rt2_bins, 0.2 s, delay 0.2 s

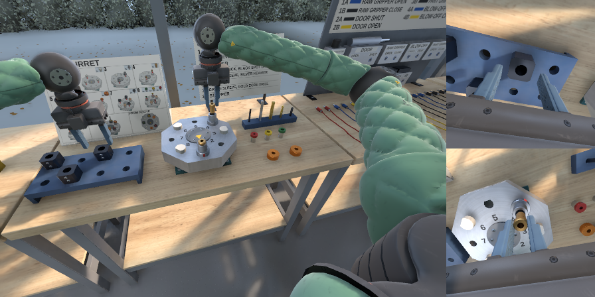R 692 -246 160, 0 0 -100, -22 -97 0, 22. L 698 134 102, 0 0 -100, -16 -99 0, 58. Base. Camera 139 -36 458, 69 -31 -66, -41 -91 0

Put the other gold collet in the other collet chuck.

0 128 129 125 127 127 128 255 128 128 128 128 128 128 121 128 128 128
